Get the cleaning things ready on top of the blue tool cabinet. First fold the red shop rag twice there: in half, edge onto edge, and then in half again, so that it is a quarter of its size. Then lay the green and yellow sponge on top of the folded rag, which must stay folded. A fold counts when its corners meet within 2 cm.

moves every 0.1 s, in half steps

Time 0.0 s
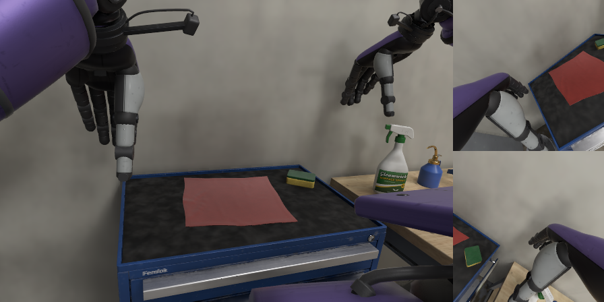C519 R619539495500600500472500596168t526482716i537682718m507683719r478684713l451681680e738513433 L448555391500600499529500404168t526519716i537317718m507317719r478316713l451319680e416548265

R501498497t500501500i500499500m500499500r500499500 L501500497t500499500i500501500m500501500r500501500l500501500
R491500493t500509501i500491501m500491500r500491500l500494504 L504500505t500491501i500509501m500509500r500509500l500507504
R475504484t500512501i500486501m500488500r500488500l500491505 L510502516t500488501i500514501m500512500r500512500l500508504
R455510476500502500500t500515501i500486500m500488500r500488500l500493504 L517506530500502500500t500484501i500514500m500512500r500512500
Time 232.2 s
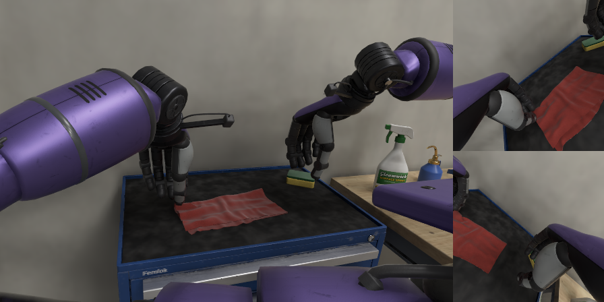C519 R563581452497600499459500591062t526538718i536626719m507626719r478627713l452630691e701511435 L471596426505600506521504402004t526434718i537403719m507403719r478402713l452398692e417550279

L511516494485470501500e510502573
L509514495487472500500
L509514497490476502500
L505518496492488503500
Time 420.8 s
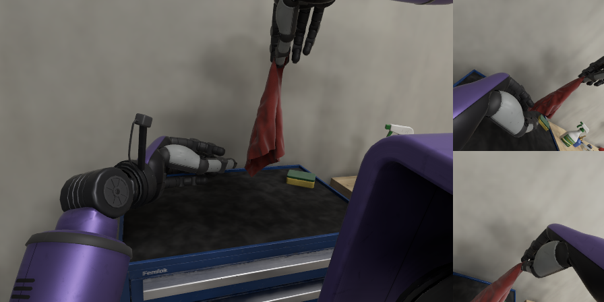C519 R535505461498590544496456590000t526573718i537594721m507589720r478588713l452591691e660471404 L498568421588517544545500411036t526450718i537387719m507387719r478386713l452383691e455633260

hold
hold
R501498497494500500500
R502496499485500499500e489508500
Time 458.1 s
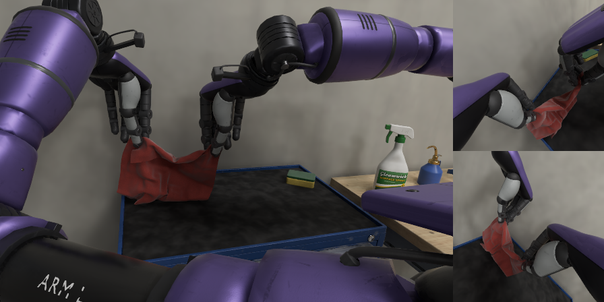C519 R492567438491598516449482584000t526573718i537594721m507589721r478588713l452591691e640499408 L440565442510600499483501401000t526431718i538409721m507413719r478412713l452408691e426560311

R484552450497492499500e477560508 L473574455500518506500
R483550449498492501500e478546504 L471576451499518504500
R483550447498494501500e481542501 L470572452499520504500
R485548448498494501500e478538497 L470570453499518503500
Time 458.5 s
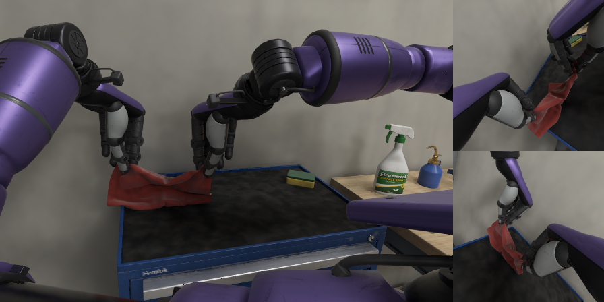C519 R489578427490598515445482582000t526573718i537594721m507589721r478588713l452591691e636506408 L434581433503600500469501405000t526431718i538409721m507413719r478412713l452408691e423566297

R485542452498494501500e480540499 L473562456499516503500
R487534460500494500500e482554504 L477554460499512503500
R492528467499494498500e486566509 L481542466498510501500
R495522474e492552507 L487532477498508501500
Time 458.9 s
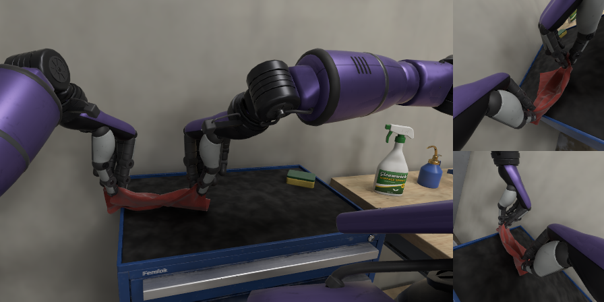C519 R485586419490598515442482579000t526573718i537594721m507589721r478588713l452591691e633514408 L429593425500600501459501409000t526431718i538409721m507413719r478412713l452408691e421570286

R496516484498498501500e493534505 L497528497498508501500
R499514492e498526505 L511526517498508501500
R502506499e500522506 L519520529498508501500
R503504501 L520514527
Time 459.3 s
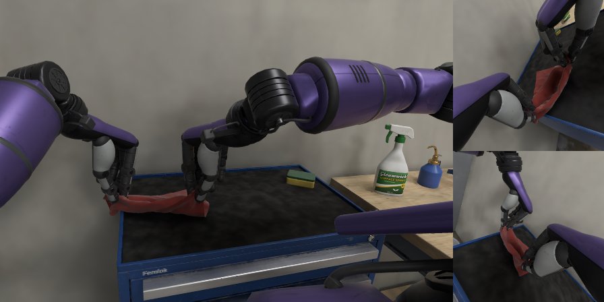C519 R485590417490598514441483579000t526573718i537594721m507589721r478588713l452591691e632517408 L430599428501600501453501411000t526431718i538409721m507413719r478412713l452408691e422572289

R501498497 L512504515498502501500
hold
hold
hold
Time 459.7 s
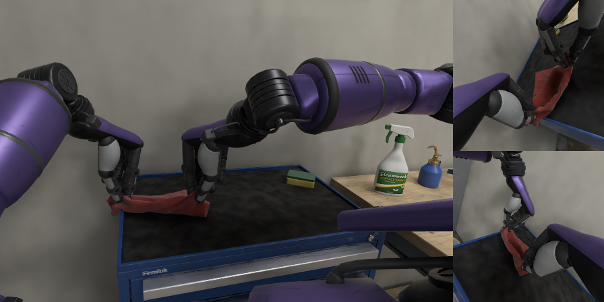C519 R485590417489598514441483579000t526573718i537594721m507589721r478588713l452591691e632517408 L431600430500600499453499412000t526431718i538409721m507413719r478412713l452408691e423573293

hold
hold
hold
hold
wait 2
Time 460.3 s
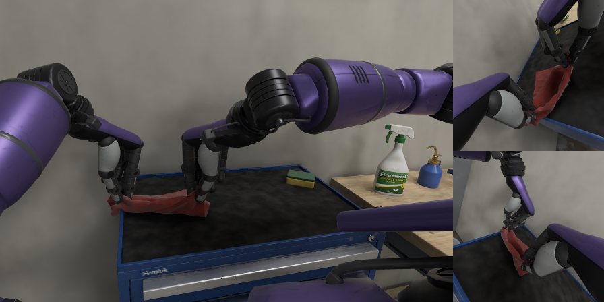C519 R485590417490599514441483579000t526573718i537594721m507589721r478588713l452591691e632517409 L431600430500600500453500412000t526431718i538409721m507413719r478412713l452408691e423573292

hold
hold
hold
hold
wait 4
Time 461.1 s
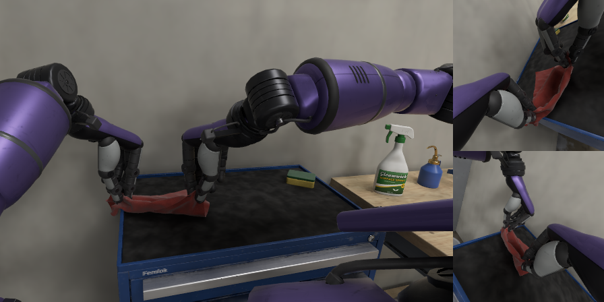C519 R485590417490599514441483579000t526573718i537594721m507589721r478588713l452591691e632517409 L431600430500600500453500412000t526431718i538409721m507413719r478412713l452408691e423573292

hold
hold
hold
hold
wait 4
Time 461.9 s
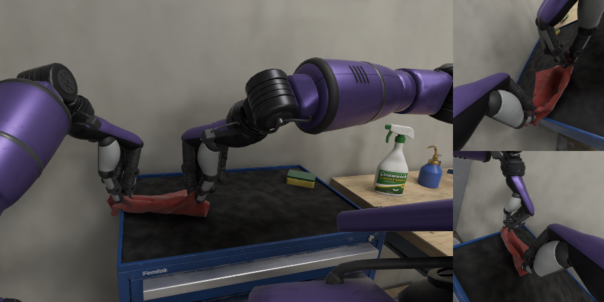C519 R485590417490599514441483579000t526573718i537594721m507589721r478588713l452591691e632517409 L431600430500600500453500412000t526431718i538409721m507413719r478412713l452408691e423573292

hold
hold
hold
hold
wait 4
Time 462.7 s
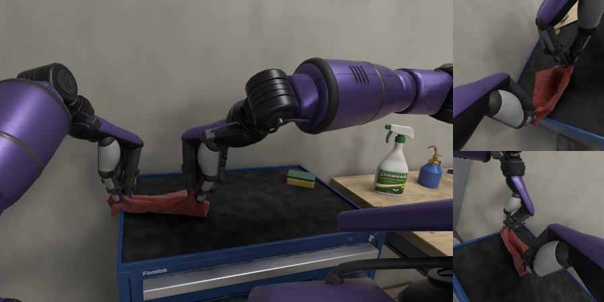C519 R485590417490599514441483579000t526573718i537594721m507589720r478588713l452591691e632517409 L431600430500600500453500412000t526431718i538409721m507413719r478412713l452408691e423573292

hold
hold
hold
hold
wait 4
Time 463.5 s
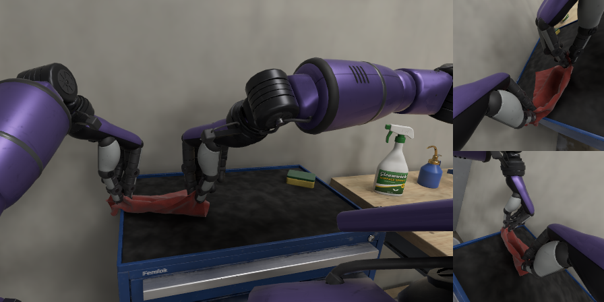C519 R485590417490599514441483579000t526573718i537594721m507589720r478588713l452591691e632517409 L431600430500600500453500412000t526431718i538409721m507413719r478412713l452408691e423573292

hold
hold
hold
hold
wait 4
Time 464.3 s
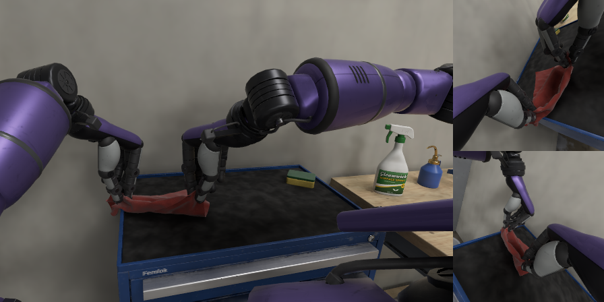C519 R485590417490599514441483579000t526573718i537594721m507589720r478588713l452591691e632517409 L431600430500600500453500412000t526431718i538409721m507413719r478412713l452408691e423573292

hold
hold
hold
hold
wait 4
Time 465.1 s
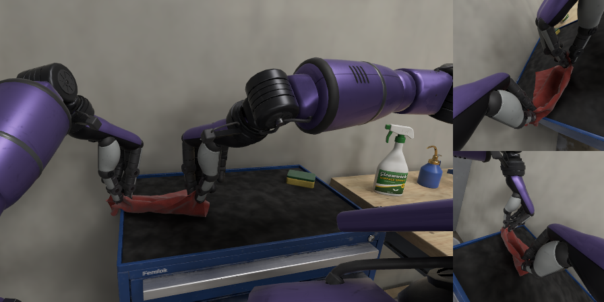C519 R485590417490599514441483579000t526573718i537594721m507589720r478588713l452591691e632517409 L431600430500600500453500412000t526431718i538409721m507413719r478412713l452408691e423573292

hold
hold
hold
hold
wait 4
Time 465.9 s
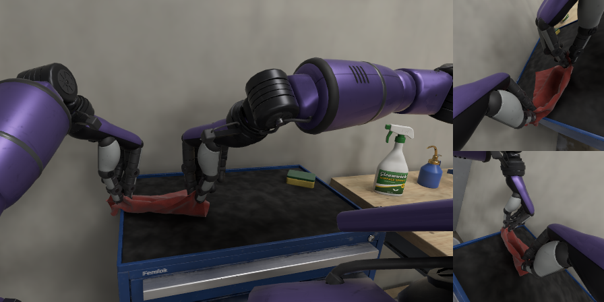C519 R485590417490599514441483579000t526573718i537594721m507589720r478588713l452591691e632517409 L431600430500600500453500412000t526431718i538409721m507413719r478412713l452408691e423573292

hold
hold
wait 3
L501496497
R504500494 L497482492
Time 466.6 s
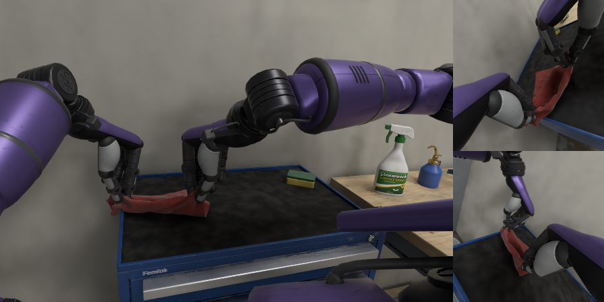C519 R485590417490599514441483579000t526573718i537594721m507589720r478588713l452591691e632517409 L431600430500600500453500412000t526431718i538409721m507413719r478412713l452408691e423573292

R507502491 L494468483
R509502490 L490462465
R507502489 L490468450
R507504489 L494482438
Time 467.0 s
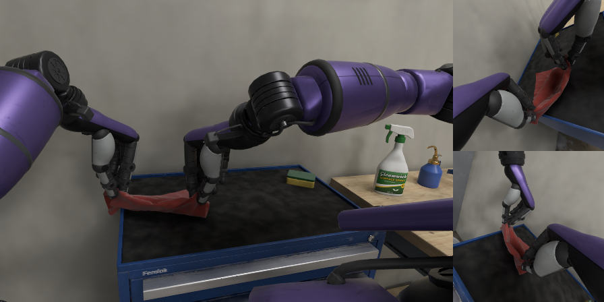C519 R486590416489598514441482579000t526573718i537594721m507589720r478588713l452591691e633517409 L429593424500600500453500412000t526431718i538409721m507413719r478412713l452408691e421570288

R507504489 L498496435
R507502491 L503510444
R507502491 L505518460
R507502491 L507528485
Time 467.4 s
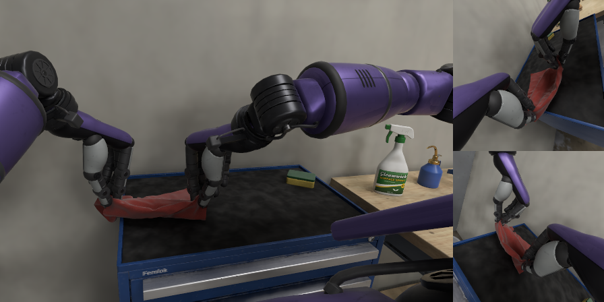C519 R487591414489598514441482579000t526573718i537594721m507589720r478588713l452591691e634517410 L430594413499600501453501412000t526431718i538409721m507413719r478412713l452408691e419568274

R508504493 L511528507
R508504493 L516522520
R508502493 L516514522
L511504513
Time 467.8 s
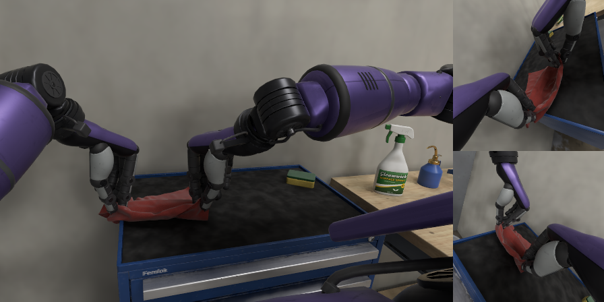C519 R489593413489598514441482579000t526573718i537594721m507589720r478588713l452591691e634517410 L432599416500600500453500412000t526431718i538409721m507413719r478412713l452408691e420571278

R502498495
hold
hold
hold
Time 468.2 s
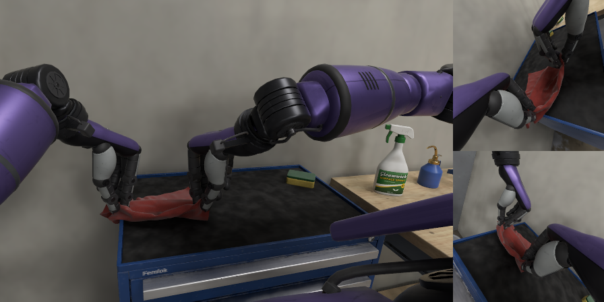C519 R489593412489598514441483579000t526573718i537594721m507589720r478588713l452591691e634517410 L433600417500600499453500412000t526431718i538409721m507413719r478412713l452408691e420571278

hold
hold
hold
hold
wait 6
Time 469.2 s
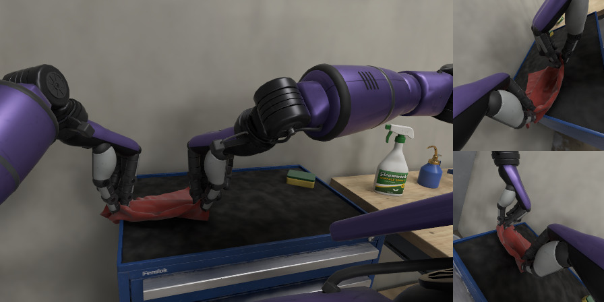C519 R489593412490599514441483579000t526573718i537594721m507589720r478588713l452591691e634517410 L433600417500600500453500412000t526431718i538409721m507413719r478412713l452408691e420571278

hold
hold
hold
hold
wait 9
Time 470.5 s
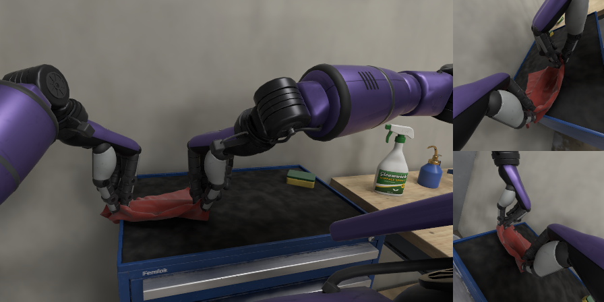C519 R489593412490599514441483579000t526573718i537594721m507589720r478588713l452591691e634517410 L433600417500600500453500412000t526431718i538409721m507413719r478412713l452408691e420571278

hold
hold
hold
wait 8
R499504496 Lt503476491i498515494m501504497r500498500l500499500
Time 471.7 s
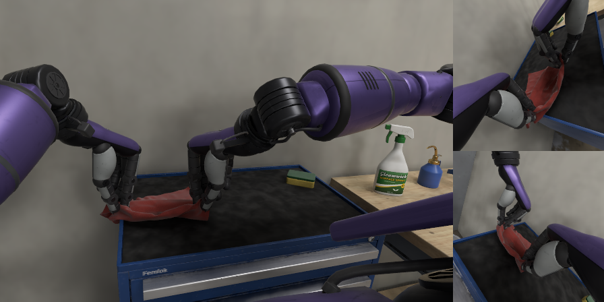C519 R489593412490598514441483579000t526573718i537594721m507589720r478588713l452591691e634517410 L433600417500600500453500412000t526431718i538409721m507413719r478412713l452408691e420571278

R497508497 Lt502492496i499497500m500491500r499488501l498488501
R497512497 Lt500515500i499482500m500478501r499475502l499475501
R497510497 Lt500524501i499473499m500469503r500469502l501474500
R497510497 Lt500529501i499475498m500478500r501480499l501485499
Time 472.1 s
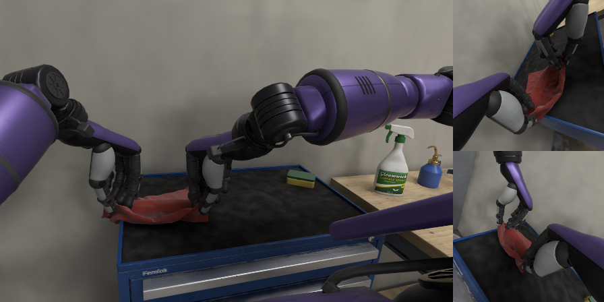C519 R488595412490599514441483579000t526573718i537594721m507589720r478588713l452591691e633518410 L433600417500600500453500412034t526447718i537388720m507387721r478384715l451383692e420571278

R497510497 Lt500515500i500486499m500488499r501490498l501490499
R497512497e495532504
R497512497e496542506
Re498534505 Lt500499500
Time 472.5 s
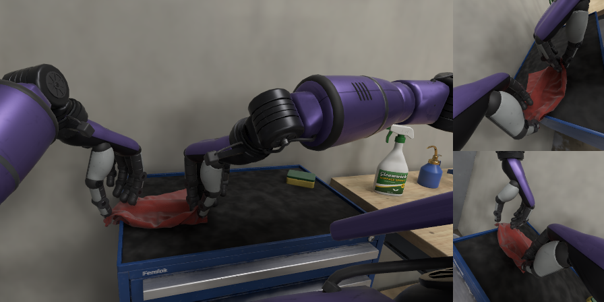C519 R487598412490599514441483579000t526573718i537594721m507589720r478588713l452591691e632522410 L433599417500600500453500412051t526457718i537380719m507380719r478379713l452376691e420571278

L501498496e505510526
L498482494504502499500
L494464489508504497500
L485464482514508493500
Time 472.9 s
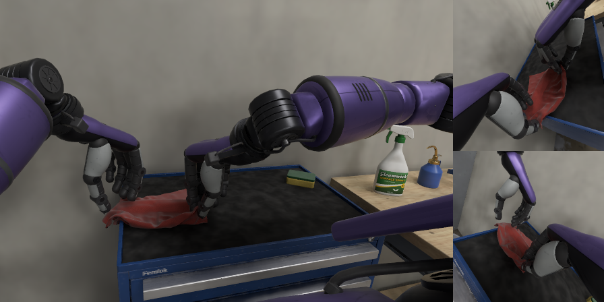C519 R487598412490599514441483579000t526573718i537594721m507589720r478588713l452591691e632522410 L432595416501600503450504413050t526456718i537380719m507380719r478379713l452376691e419570277

L474474475519512487500
R499500498 L464486471523514481500
L460496468523514481500
L463504469523514481500
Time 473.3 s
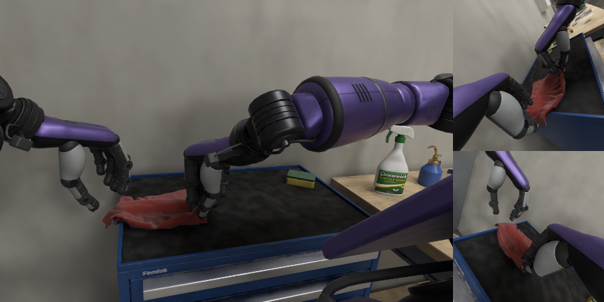C519 R487598412489598514441483579000t526573718i537594721m507589720r478588713l452591691e632522410 L426591412514597521443525422050t526456718i537380719m507380719r478379713l452376691e419570265

L466508472520516480500
L474512475518516481500
L482516479516516479500
L489524481513516478500
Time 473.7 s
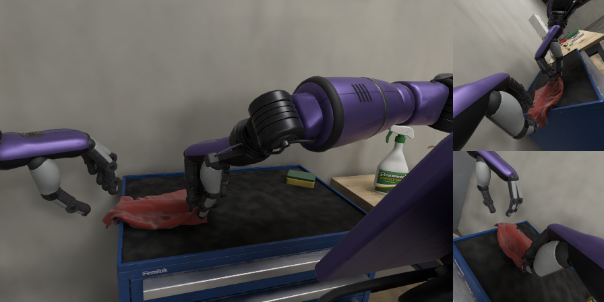C519 R487598412489598514441483579000t526573718i537594721m507589720r478588713l452591691e632522410 L422592409529589535440545434050t526456718i537380719m507380719r478379713l452376691e421577260

L492532484513516478500
L493542488514518480500
L497546491512518481500
L500542494508516482500
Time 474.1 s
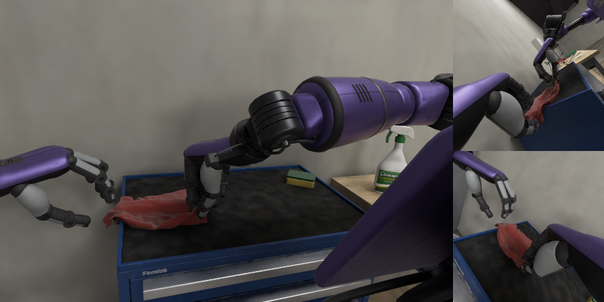C519 R487598412489598514441483579000t526573718i537594721m507589720r478588713l452591691e632522410 L421599407549576543442565451050t526456718i537380719m507380719r478379713l452376691e425590265

L501534496506512487500e516528573
L502524495504510492500e512514562
L502516495502506495500
L503512497499504498500
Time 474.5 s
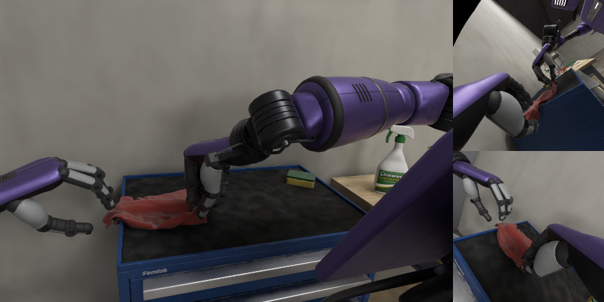C519 R487598412489598514441483579000t526573718i537594721m507589720r478588713l452591691e632522410 L421604407557569544444572458050t526456718i537380719m507380719r478379713l452376691e428595272

hold
hold
hold
hold
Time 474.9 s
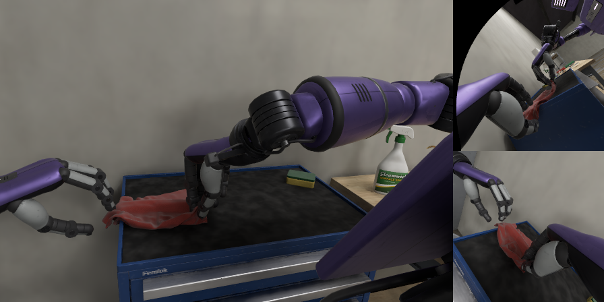C519 R487598412489598514441483579000t526573718i537594721m507589720r478588713l452591691e632522410 L422604407557570542443571458050t526456718i537380719m507380719r478379713l452376691e428595273

hold
hold
R501498497 L501500496
hold
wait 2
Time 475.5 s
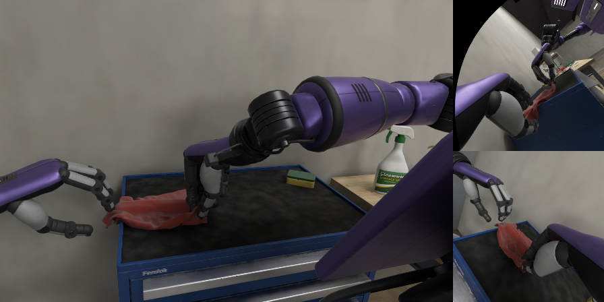C519 R487598412490599514441483579000t526573718i537594721m507589720r478588713l452591691e632522410 L421604407557570542443571458050t526456718i537380719m507380719r478379713l452376691e428595273

hold
hold
hold
hold
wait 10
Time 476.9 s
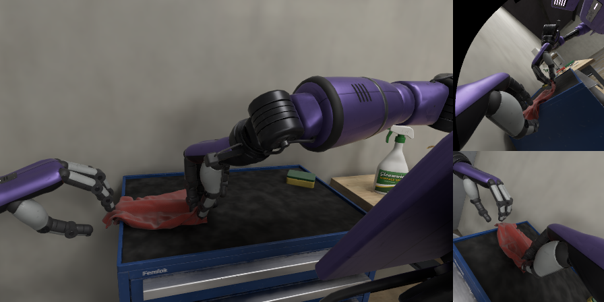C519 R487598412490599514441483579000t526573718i537594721m507589720r478588713l452591691e632522410 L421604407557571542443571458050t526456718i537380719m507380719r478379713l452376691e428595273

hold
hold
hold
hold
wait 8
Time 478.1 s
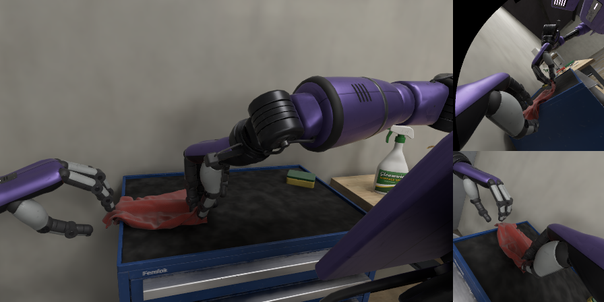C519 R487598412490599514441483579000t526573718i537594721m507589720r478588713l452591691e632522410 L421604407557571542443571458050t526456718i537380719m507380719r478379713l452376691e428595273

hold
hold
hold
hold
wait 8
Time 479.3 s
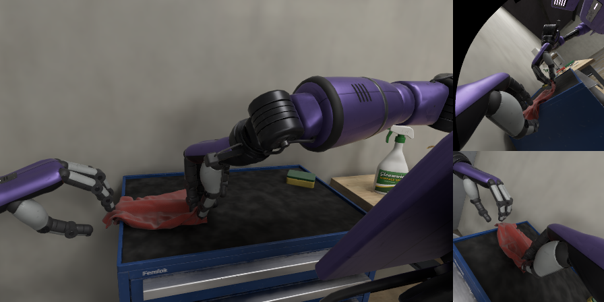C519 R487598412490599514441483579000t526573718i537594721m507589720r478588713l452591691e632522410 L421604407557571542443571458050t526456718i537380719m507380719r478379713l452376691e428595273

hold
hold
hold
hold
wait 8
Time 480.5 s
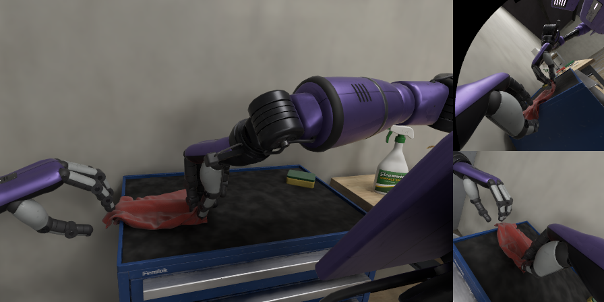C519 R487598412490599514441483579000t526573718i537594721m507589720r478588713l452591691e632522410 L421604407557571542443571458050t526456718i537380719m507380719r478379713l452376691e428595273

hold
hold
hold
hold
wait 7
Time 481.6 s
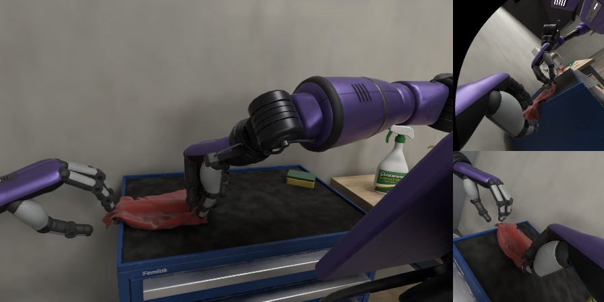C519 R487598412490599514441483579000t526573718i537594721m507589720r478588713l452591691e632522410 L421604407557571542443571458050t526456718i537380719m507380719r478379713l452376691e428595273

hold
hold
hold
hold
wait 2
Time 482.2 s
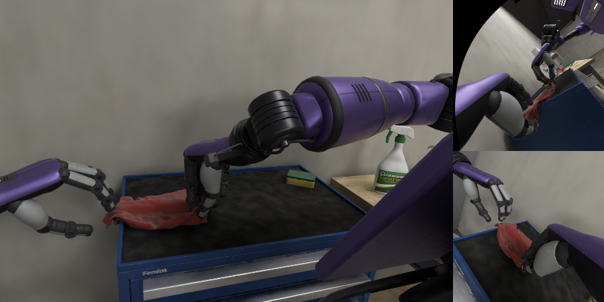C519 R487598412490599514441483579000t526573718i537594721m507589720r478588713l452591691e632522410 L421604407557571542443571458050t526456718i537380719m507380719r478379713l452376691e428595273

hold
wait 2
L502504495501500497500t500507500i500493500m500493500r500493500l500493500
L502508493504500494500t500516500i500485500m500484500r500485500l500485500
L502516493507500491500i500486500r500486500l500486500
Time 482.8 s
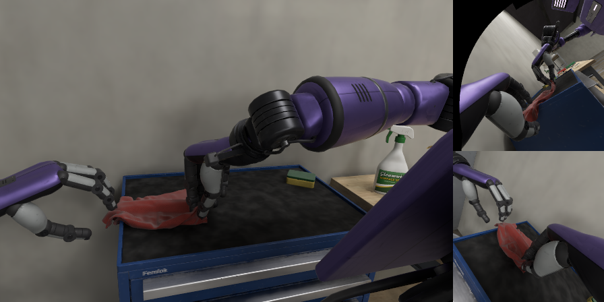C519 R487598412489599514441483579000t526573718i537594721m507589720r478588713l452591691e632522410 L422605406559568544445573460071t526466718i537369720m507369719r478368713l452365691e428596273

L502520493509500488500l500491500
L504522492509500488500
L504520492509500488500
L502516495507500489500
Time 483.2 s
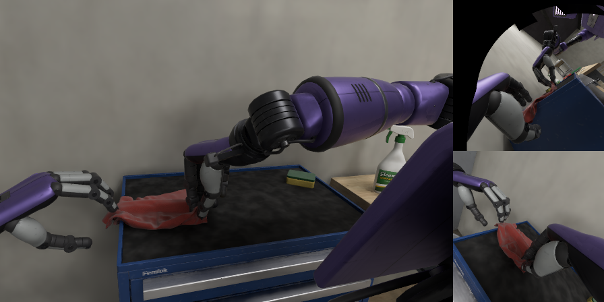C519 R487598412489599514441483579000t526573718i537594721m507589720r478588713l452591691e632522410 L422609406564559549452580465081t526472718i537364720m507364719r478363713l452360691e431602273

L502514495504500492500
L503510497502502495500
R501498497 L503506497501502497500
hold
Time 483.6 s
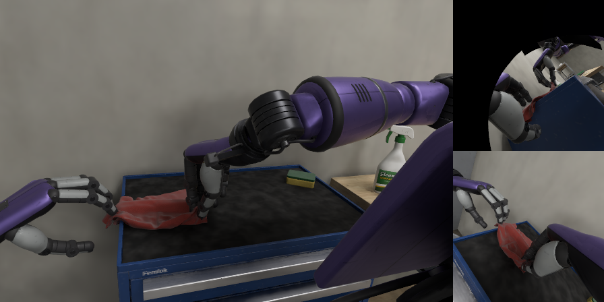C519 R487598412489598514441483579000t526573718i537594721m507589720r478588713l452591691e632522410 L422611406567555550456583467081t526472718i537364720m507364719r478363713l452360691e433605275

hold
R501498497
hold
hold
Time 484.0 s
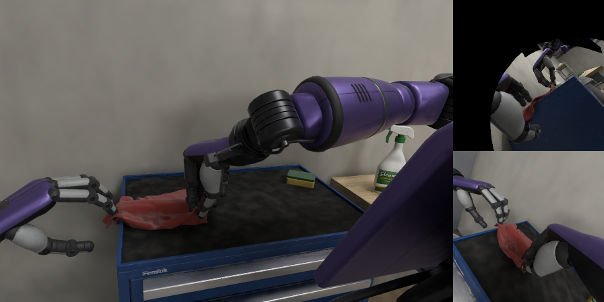C519 R487598412490599514441483579000t526573718i537594721m507589720r478588713l452591691e632522410 L422611406566556549455583466081t526472718i537364720m507364719r478363713l452360691e433605275

hold
L503498497
L503496497
hold
L503498497
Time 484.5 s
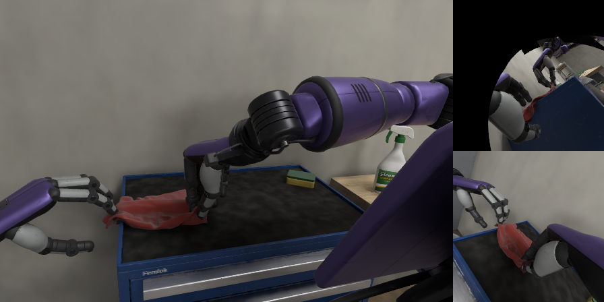C519 R487598412490599514441483579000t526573718i537594721m507589720r478588713l452591691e632522410 L422611406566556549455583466081t526472718i537364720m507364719r478363713l452360691e433605275

hold
hold
hold
hold
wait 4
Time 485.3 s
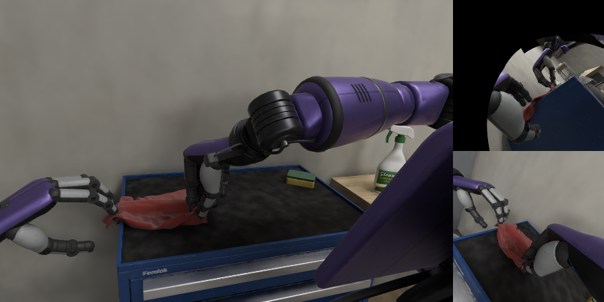C519 R487598412490599514441483579000t526573718i537594721m507589720r478588713l452591691e632522410 L423611406566556549455583466081t526472718i537364720m507364719r478363713l452360691e433605275

hold
hold
hold
hold
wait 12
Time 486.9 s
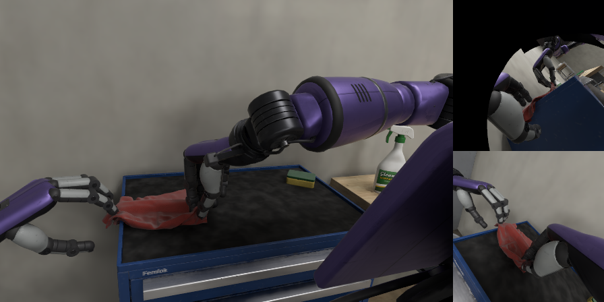C519 R487598412490599514441483579000t526573718i537594721m507589720r478588713l452591691e632522410 L423611406566556549455583466081t526472718i537364720m507364719r478363713l452360691e433605275

hold
hold
hold
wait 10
L506498500500498500500t500497500i500501500r500501500l500501500
